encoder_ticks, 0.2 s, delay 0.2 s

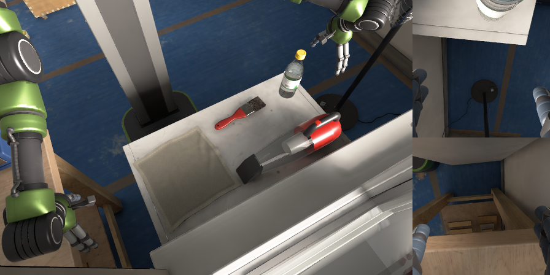R joints 13 40 37 -9 -116 -14, 591 -351 929, 0 0 -100, 100 0 0, 126, tips 0 -75 146, 12 74 147, -12 74 147. L joints 41 33 49 -27 -112 -44, 442 594 927, 0 0 -100, -100 0 0, 126, tips 0 75 145, 12 -74 147, -12 -74 147. Torso joints 790. Camera 866 -78 1633, -43 18 -89, 46 89 -5
2193,2501,2469,1945,731,1891,126,0,-75,146,12,74,147,-12,74,147,2513,2422,2607,1742,775,1544,126,0,75,145,12,-74,147,-12,-74,147,790

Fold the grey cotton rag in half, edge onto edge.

2191,2510,2445,1963,741,1912,110,0,-63,146,12,61,147,-12,61,147,2515,2388,2680,1749,777,1541,111,0,63,145,12,-62,147,-12,-62,147,790
